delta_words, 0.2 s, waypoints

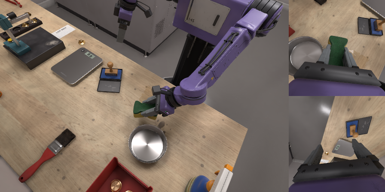R -75 453 628, -24 97 1, -3 0 -100, 94. L 44 552 294, -65 76 7, 11 0 99, 40. Camera 647, 6 84 54, 100 -7 0

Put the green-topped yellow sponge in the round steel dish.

R right 0 L right 1 up 5 near 35 ccw 12 close 2
